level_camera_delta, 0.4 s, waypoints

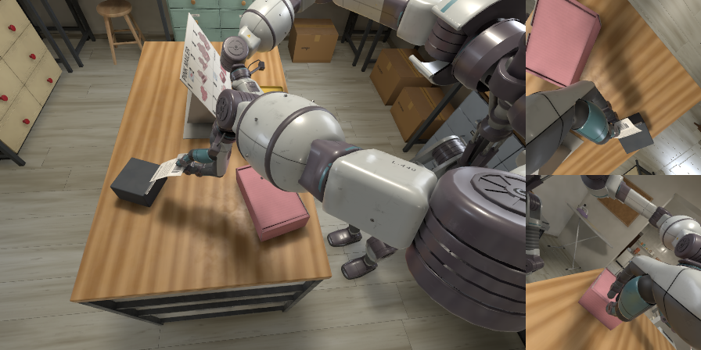R 24 616 582, 6 91 -41, 47 -39 -79, 8, tips 21 43 154, 30 72 155, 6 73 154. L -176 574 414, -90 43 12, -43 -90 6, 0, tips 22 -48 153, 31 -62 155, 6 -64 155. Base. Camera 1574, 5 83 56, 100 -6 0

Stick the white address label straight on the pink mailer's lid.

R500500500500500500501t500500500i500500500m500500500 L570499494500485501500t502483494i498512495m500509495
